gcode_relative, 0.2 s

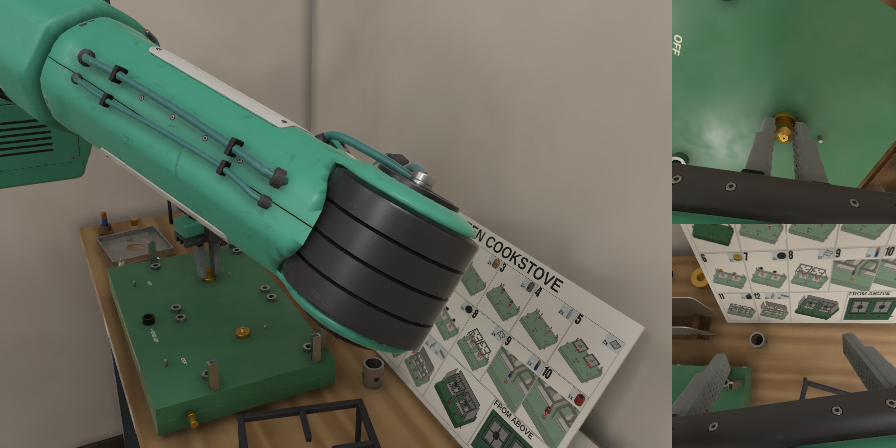R 480 -253 276, 54 7 -84, 13 -99 0, 110. L 364 199 84, 1 1 -100, 98 19 1, 18. Base. Camera 32 -901 717, 45 79 -42, 87 -48 3

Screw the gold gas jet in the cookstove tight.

T2 G91 G1 X0.0 Y0.0 Z0.0 A0.0 B0.1 C-0.2 S29.0
